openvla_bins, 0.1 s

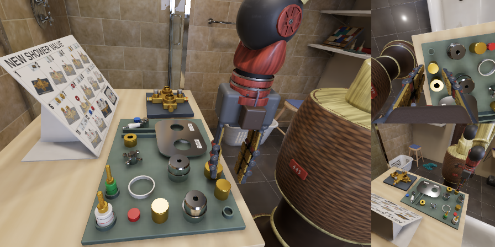R 89 95 397, -8 86 51, -100 -5 -8, 45. Camera 372, 8 -86 -51

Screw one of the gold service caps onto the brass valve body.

128 130 130 128 128 128 87
